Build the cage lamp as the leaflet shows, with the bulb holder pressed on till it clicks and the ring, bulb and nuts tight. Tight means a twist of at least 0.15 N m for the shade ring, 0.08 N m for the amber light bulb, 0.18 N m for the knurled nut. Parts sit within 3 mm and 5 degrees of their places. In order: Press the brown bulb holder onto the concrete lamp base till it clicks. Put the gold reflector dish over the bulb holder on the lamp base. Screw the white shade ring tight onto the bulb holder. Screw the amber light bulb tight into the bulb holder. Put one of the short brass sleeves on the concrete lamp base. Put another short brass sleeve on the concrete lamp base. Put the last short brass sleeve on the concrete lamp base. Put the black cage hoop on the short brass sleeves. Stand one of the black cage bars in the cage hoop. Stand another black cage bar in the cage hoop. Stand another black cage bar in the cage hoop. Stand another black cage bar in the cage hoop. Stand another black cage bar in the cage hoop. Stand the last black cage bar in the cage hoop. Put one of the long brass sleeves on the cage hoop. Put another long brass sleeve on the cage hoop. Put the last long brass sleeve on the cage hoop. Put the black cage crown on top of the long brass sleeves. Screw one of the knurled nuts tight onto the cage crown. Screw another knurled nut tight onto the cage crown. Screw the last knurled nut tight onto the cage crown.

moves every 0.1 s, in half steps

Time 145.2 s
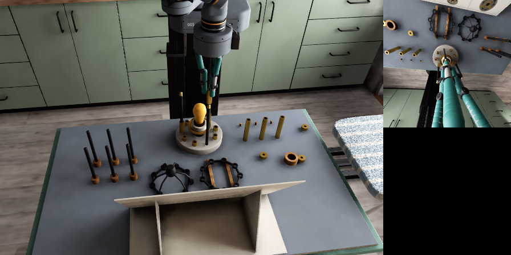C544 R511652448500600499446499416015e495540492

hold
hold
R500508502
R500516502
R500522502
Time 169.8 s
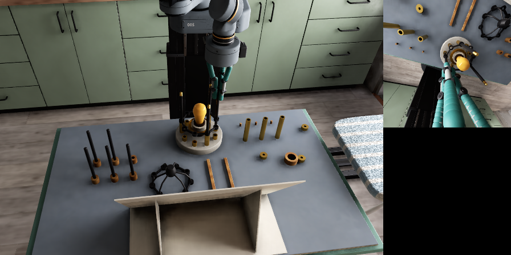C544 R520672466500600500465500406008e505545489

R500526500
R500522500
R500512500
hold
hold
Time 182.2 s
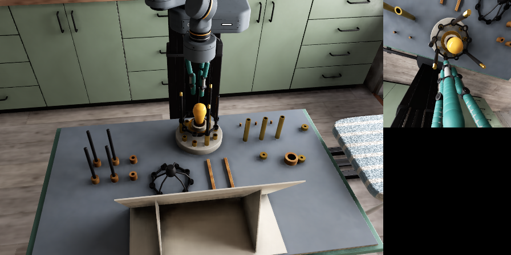C544 R503674478500600499465499406019e491547498

R500444500e471472546
R495422497
R478418486500502500500
R459430473502504500505
R437460457502506502500
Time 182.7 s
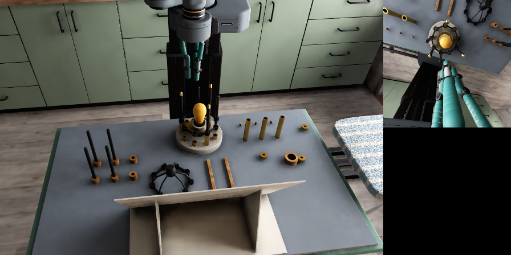C544 R497655474501600499463499407020e481539511

R418490445500506502500
R408508441500506500500
R408512441500506500500
R408514441500506502500
R410514441498506502500
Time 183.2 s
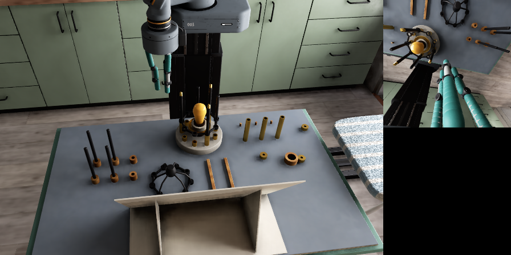C544 R474657458501600500458500409023e471543502

R410514439498508502500
R406514440498508502500
R406514441498506502500
R408514441498506500500
R410514441498506500500
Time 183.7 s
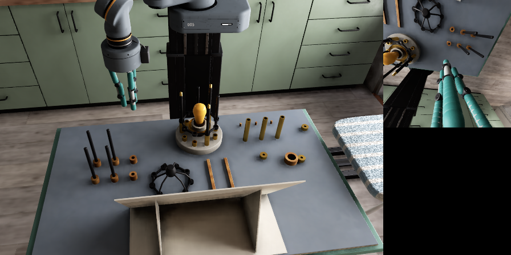C544 R449661442501600500452501412024e459552490

R411518443498506502500
R425532450497506503500
R442544462497504503500
R466542479498502502500
R488532491
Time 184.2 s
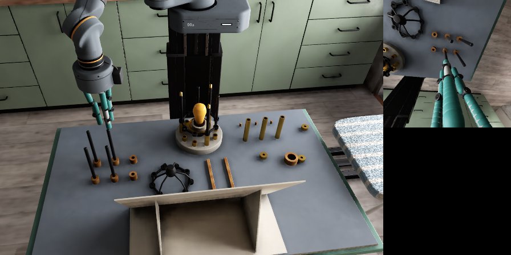C544 R434670432501600500449501414024e450564479

R499518496
hold
hold
hold
hold
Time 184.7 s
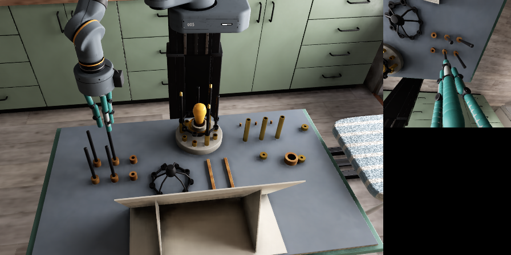C544 R434671431500600500449500414024e450565478

R500510500
R500522500
R500538502
R500546500e492530494
R500540500
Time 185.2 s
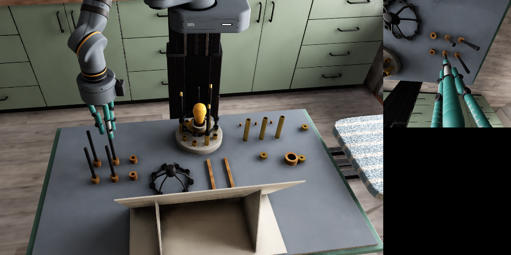C544 R434679431500600500449500414023e449569477

R498526500
R498512500
R500504500
R500500500
R500500500500500500483
hold
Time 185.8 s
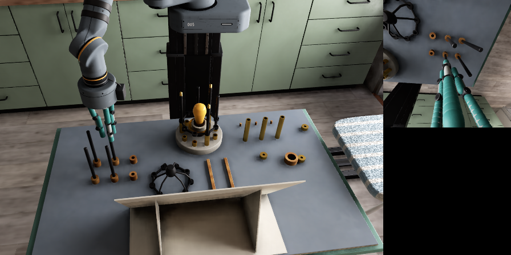C544 R434682431500600500449500414024e448572476

hold
hold
hold
hold
R500498500500500500497
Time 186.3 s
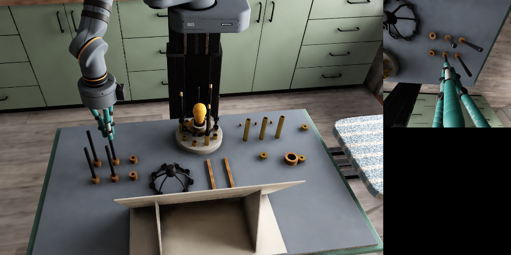C544 R434682431500600500449500414008e448572476

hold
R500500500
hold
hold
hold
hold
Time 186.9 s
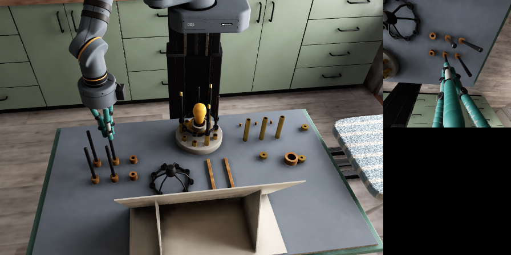C544 R434682431500600500449500414008e448572476

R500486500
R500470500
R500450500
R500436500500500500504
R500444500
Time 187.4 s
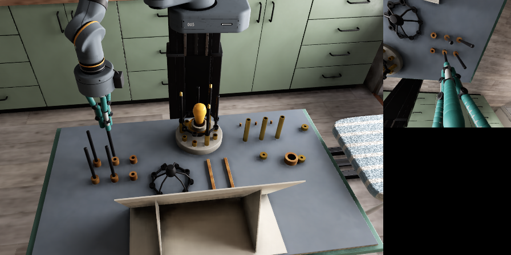C544 R434670431500600499449499414010e449566479

R500462500
R500484500500500500490
hold
R500500500500500500504
hold
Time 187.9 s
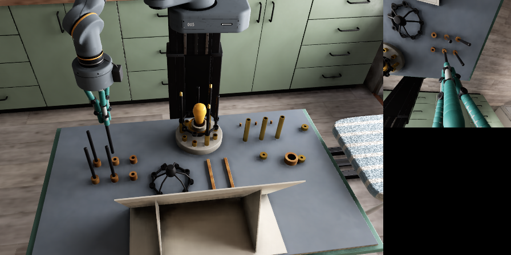C544 R434667431500600499449499414009e450563480

hold
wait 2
R513498503
R528496508
R553490515
R575484522
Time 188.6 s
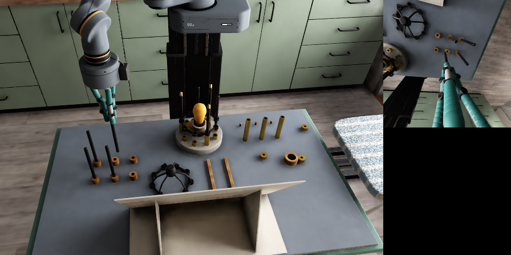C544 R440666433500600499449499414009e453560482

R592480526502500500500
R598480527
R600482526
R601482528
R601480528
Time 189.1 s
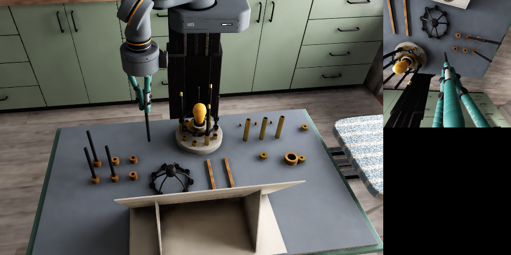C544 R466661441499600499449499414009e468551488

R601480528
R601480528
R602482526e546486522
R600482526
R599480529
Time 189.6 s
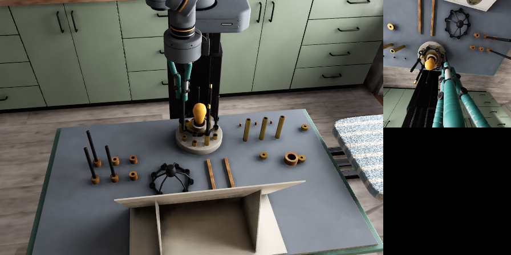C544 R491656448499600499449499414009e481545494

R601480528
R598486527
R583504522
R563522516
R535530508
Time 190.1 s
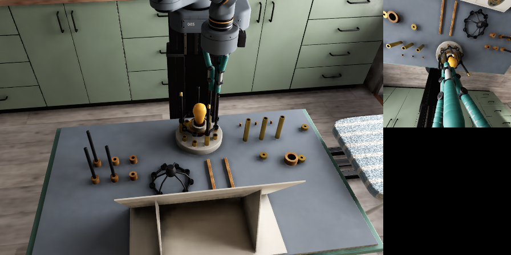C544 R517655456500600500449499414009e494544495

R511528504
R500516500
hold
hold
R500500500
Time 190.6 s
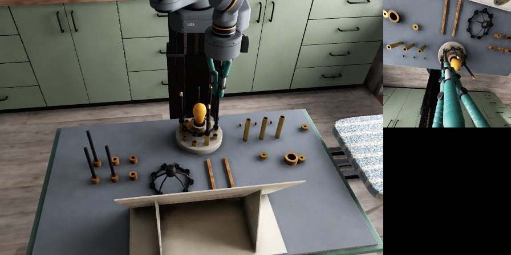C544 R519659456500600500449500414009e495546493

hold
hold
R500506500
R500514500502500500500
R500520500
R500524498
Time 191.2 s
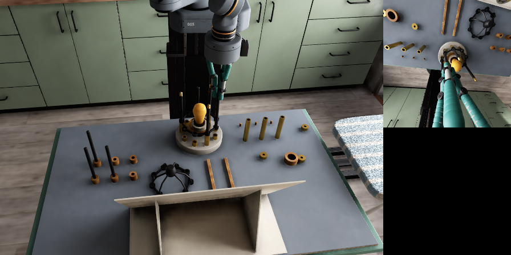C544 R519662456500600501449501414009e496547492

R498526500
R500526500
R500528500
R500528500
R500528500
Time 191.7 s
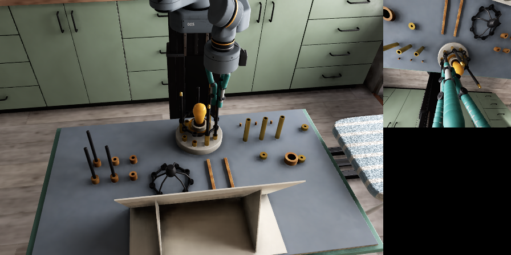C544 R519670456500600501449501414009e498551488

R500526500
R500524502
R500520500
R500510500
R500502500
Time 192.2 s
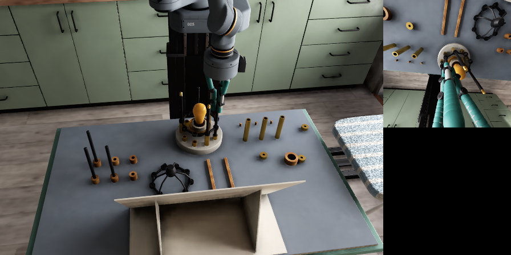C544 R519675456500600501449501414008e500554486

hold
hold
R500500500500500500514
R500500500500500500510
hold
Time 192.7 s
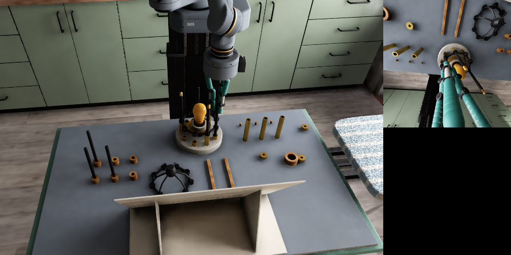C544 R519675456501600500449501414019e500554486

hold
hold
hold
hold
R500488500
R500472500
